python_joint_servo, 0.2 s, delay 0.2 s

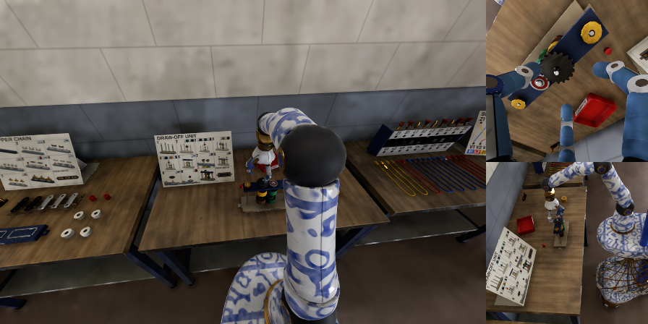R joints -14 19 -15 98 6 62 -19, 511 23 1092, 1 1 -100, 96 29 2, 72, tips 0 -44 147, 38 22 147, -38 22 147. Torso joints 591. Base. Camera 22 144 1621, 73 -6 -68, -8 -100 0
arm.servo_j([-0.252, 0.339, -0.254, 1.713, 0.104, 1.088, -0.329])
arm.gripper.move(0.072)
arm.move_thumb(0.000, -0.044, 0.147)
arm.move_index(0.038, 0.022, 0.147)
arm.move_middle(-0.038, 0.022, 0.147)
torso.move(0.591)
base.move(0.000, 0.000, 0.000)

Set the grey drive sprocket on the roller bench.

arm.servo_j([-0.240, 0.356, -0.257, 1.817, 0.108, 0.979, -0.327])
arm.move_index(0.038, 0.022, 0.146)
